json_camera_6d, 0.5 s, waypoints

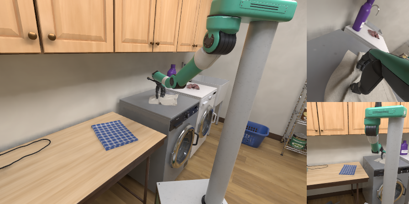R 64 -60 1670, -9 93 37, 59 -25 77, 58, tips 22 18 153, 30 97 155, 6 97 154. Camera 1393, 8 -93 -35
{"arm": {"position": [0.064, -0.060, 1.670], "rotation": [-0.799, -0.289, 0.527, 0.594, -0.246, 0.766], "gripper": 0.058, "thumb": [0.022, 0.018, 0.153], "index": [0.030, 0.097, 0.155], "middle": [0.006, 0.097, 0.154]}}

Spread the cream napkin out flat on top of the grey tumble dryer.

{"arm": {"position": [0.081, -0.052, 1.667], "rotation": [-0.763, -0.305, 0.570, 0.640, -0.234, 0.732], "gripper": 0.059, "thumb": [0.023, 0.019, 0.153], "index": [0.030, 0.097, 0.155], "middle": [0.005, 0.097, 0.154]}}
